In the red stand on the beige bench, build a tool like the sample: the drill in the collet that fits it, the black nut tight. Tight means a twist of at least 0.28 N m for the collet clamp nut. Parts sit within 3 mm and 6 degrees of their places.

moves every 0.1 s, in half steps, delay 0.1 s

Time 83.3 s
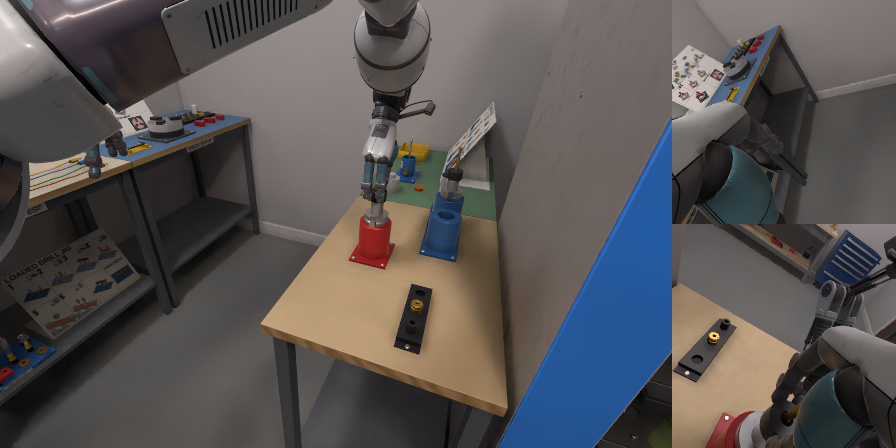C530 R529585437501600500448501415032t521530653i534583654m509583654e509474373 L372565429500600500518500402119t521513652i530370654m506370654e264486389

R501500498502608501500
R500498497502610501500
R500500500502610501500
R498500499503608500500e518452420
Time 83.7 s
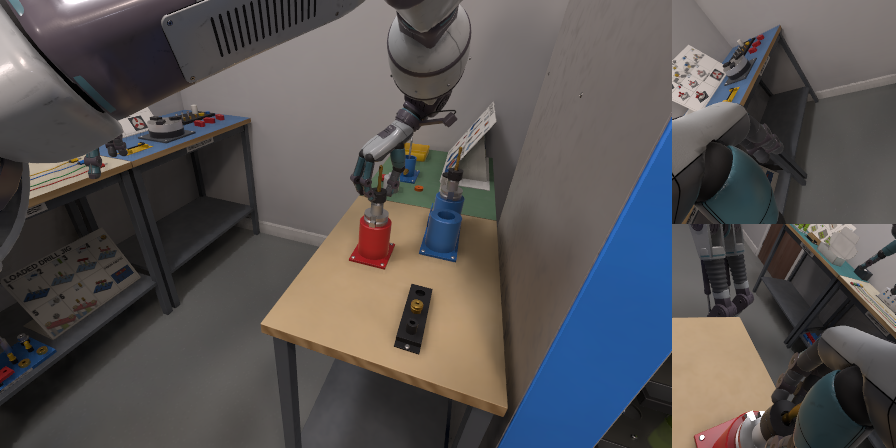C530 R529585437501600499402500478032t520530653i534583654m509583654e517474361 L372565429500600499518499402119t521513652i530370654m506370654e264486389

R498498499503610500500
R498500499503610500500
R500500500503610500500
R500498500502610497500t503524494i498489497
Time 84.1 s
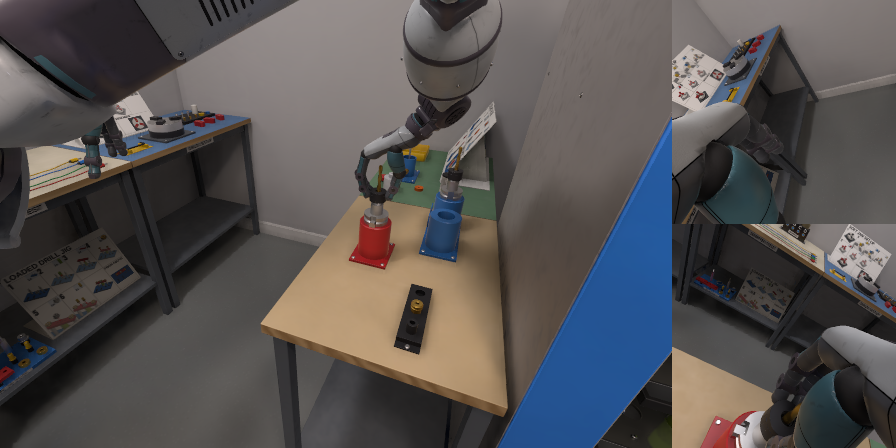C530 R529585437500600499417500555032t520530653i534582654m509583654e518463346 L372565429500600499518499402119t521513652i530370654m506370654e264486389

R500500500502610497500
R500500500502608497500
R501500498500608497500
R501500498500610497500
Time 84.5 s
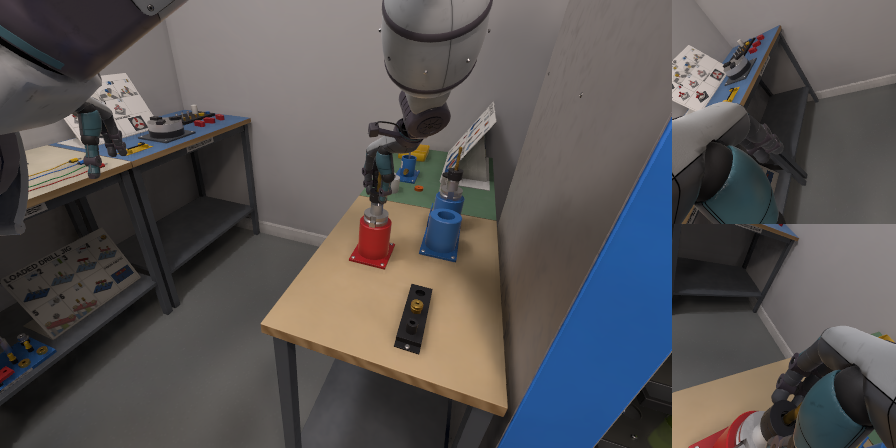C530 R529585437499600500482500598032t520530653i534582654m509583654e513450339 L372565429500600499518500402119t521513652i530370654m506370654e264486389

R501500498498610496500
R501500498498610496500t504523494m500492498
R501500498498608496500e447478570
R501500498498608496500
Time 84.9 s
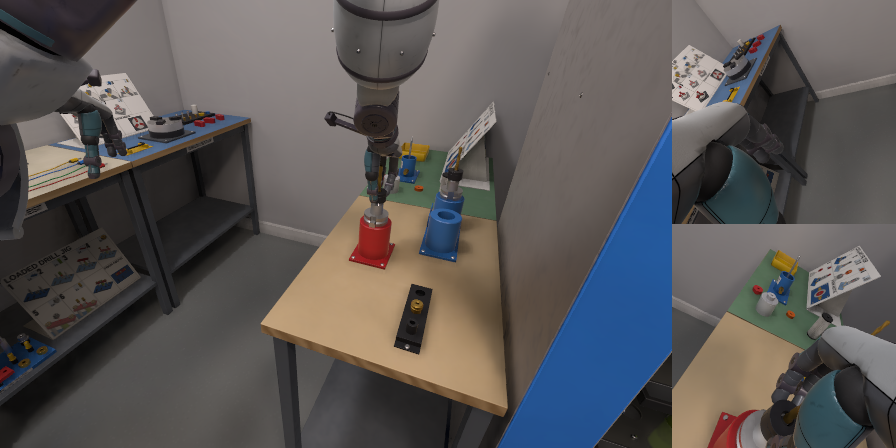C530 R529585437498600500559501581032t520530653i534583654m509583654e504442345 L372565429500600500519500402119t521513652i530370654m506370654e264486389

R501500498497610495500t504521494e438496594
R501500498495608496500
R501500498495606496500t503520495i498489497m500493498e463522578
R501500498496604499500e514552547
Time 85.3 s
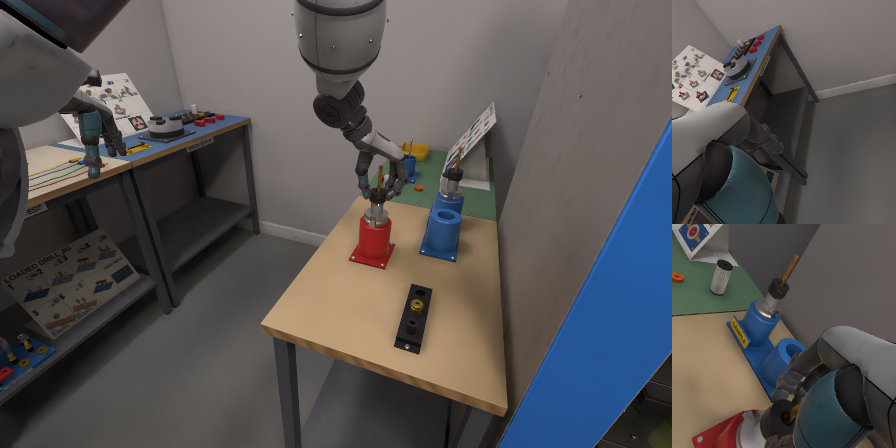C530 R529585437499600502599501513032t522530653i534583654m508583654e493441361 L372565429500600500518500402119t521513652i530370654m506370654e264486389

R501500498496604499500e551574523
R502500497497604500500
R502500497497606500500
R501500498494608501500
